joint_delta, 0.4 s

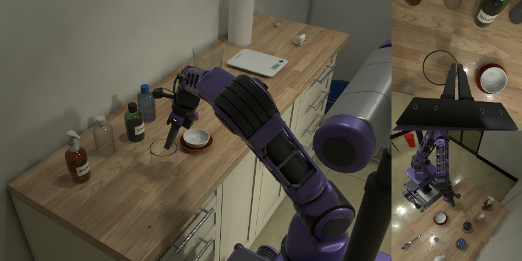R joints -51 33 -79 114 -124 -56 -63, 504 -56 79, 32 9 -94, 16 -99 -4, 5. Torso joints 66. Camera -115 718 857, 45 -67 -59, -83 -56 -1

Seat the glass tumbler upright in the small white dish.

R477487468479469475529495
